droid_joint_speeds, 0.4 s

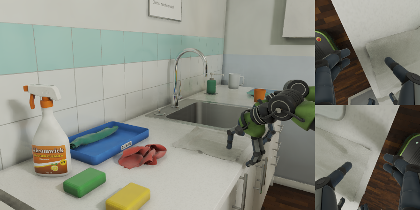R joints -14 -6 114 8 -52 171, 530 -89 26, 26 10 -96, -89 -35 -28, 67, tips 0 -43 146, 12 42 147, -12 42 147. L joints -12 -6 115 11 -53 168, 529 106 26, 26 -10 -96, 89 -35 28, 74, tips 0 46 145, 12 -45 147, -12 -45 147. Torso joints 694. Base. Camera 339 912 381, 53 -82 -24, -84 -55 1

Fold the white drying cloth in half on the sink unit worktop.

[0.09, -0.03, -0.06, 0.13, 0.05, -0.16, 0.46, 0.000, -0.006, -0.001, 0.000, 0.000, 0.000, 0.000, 0.005, 0.000, 0.09, 0.00, -0.08, 0.12, -0.01, -0.16, 0.41, 0.000, 0.000, 0.000, 0.000, 0.000, 0.000, 0.000, 0.000, 0.000, 0.000, 0.000, 0.000, 0.000]
